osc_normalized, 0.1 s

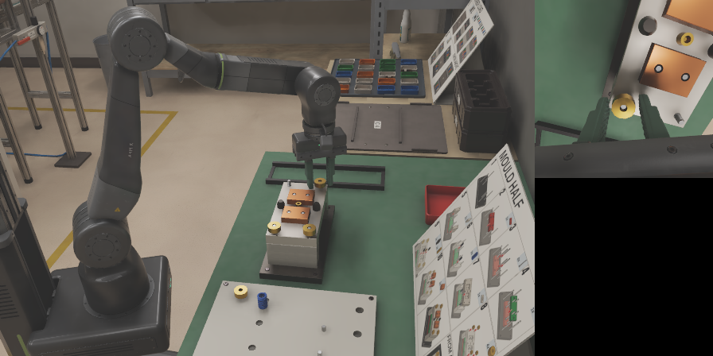R 555 33 98, 0 0 -100, -100 -5 0, 34. Camera 349 -964 742, 7 85 -53, 99 -13 -7

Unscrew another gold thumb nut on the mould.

[0.000, 0.000, 0.000, 0.001, 0.001, -0.351, 0.38]
